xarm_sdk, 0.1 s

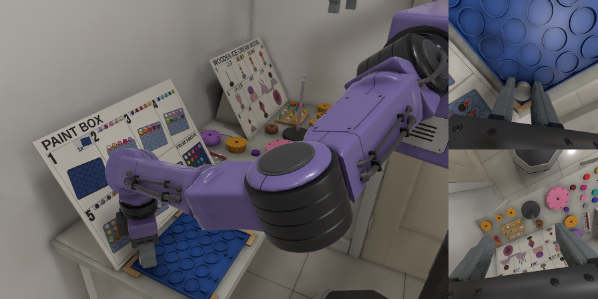R 381 -187 1215, 0 0 -100, 0 100 0, 94. L 376 537 805, 0 0 -100, -86 50 0, 27. Base. Camera -70 778 1335, 60 -63 -50, -73 -69 0
right.set_servo_cartesian([380.5, -187.2, 1215.5, 179.9, 0.1, -179.9])
right.set_gripper_position(850)
left.set_servo_cartesian([376.3, 537.2, 805.2, -179.8, -0.1, -120.1])
left.set_gripper_position(241)
base.move(0.0, 0.0, 0.0)

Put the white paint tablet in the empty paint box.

right.set_servo_cartesian([380.4, -187.1, 1215.3, 179.9, 0.1, -179.9])
left.set_servo_cartesian([375.1, 537.4, 803.9, -179.8, -0.1, -120.1])
left.set_gripper_position(206)
